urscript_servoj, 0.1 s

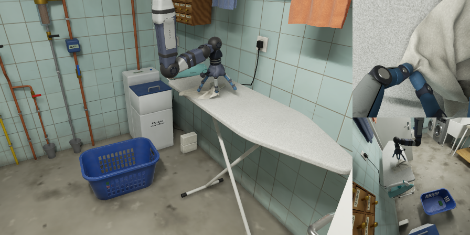R joints 9 -4 120 0 -109 -53, 290 -48 928, 11 -2 -99, 72 69 7, 0, tips 0 -7 148, 98 0 142, 0 8 148, -98 0 142. Torso joints 666. Base. Camera -684 -971 1466, 53 71 -47, 79 -61 -2
servoj([0.1650, -0.0703, 2.0888, 0.0050, -1.9083, -0.9328])
rq_move(255)
set_thumb([0.000, -0.007, 0.148])
set_index([0.098, 0.000, 0.142])
set_middle([0.000, 0.008, 0.148])
set_ring([-0.098, 0.000, 0.142])
set_torso([0.666])
set_base([0.000, 0.000, 0.0000])

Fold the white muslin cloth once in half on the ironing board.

servoj([0.1435, -0.1703, 2.2938, -0.0010, -1.9267, -0.8262])
set_thumb([0.000, 0.002, 0.143])
set_index([0.096, 0.000, 0.143])
set_middle([0.000, -0.006, 0.141])
set_ring([-0.095, 0.000, 0.143])
